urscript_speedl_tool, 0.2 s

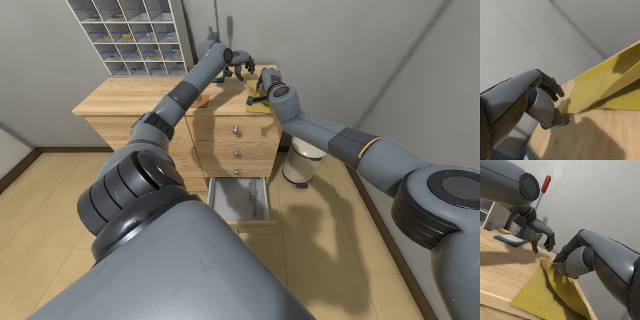R 78 307 599, -19 71 67, 9 -67 74, 0, tips 15 40 124, 24 52 125, 6 53 125, -12 46 121. L 29 332 779, 26 87 42, -74 46 -49, 37, tips 17 -20 123, 26 -74 125, 6 -74 125, -15 -74 121. Camera 1163, 0 78 63, 100 0 0

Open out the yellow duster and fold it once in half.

speedl(in_tool([0.000, 0.000, 0.000, 0.00, 0.00, 0.00]), a=5) # right
rq_move(254) # right
set_thumb([0.000, 0.000, 0.000]) # right
set_index([0.000, 0.000, 0.000]) # right
set_middle([0.000, 0.000, 0.000]) # right
set_ring([0.000, 0.000, 0.000]) # right
speedl(in_tool([0.100, 0.057, -0.005, 0.17, 0.44, 0.08]), a=5) # left
rq_move(156) # left
set_thumb([0.000, 0.000, 0.000]) # left
set_index([0.000, 0.000, 0.000]) # left
set_middle([0.000, 0.000, 0.000]) # left
set_ring([0.000, 0.000, 0.000]) # left
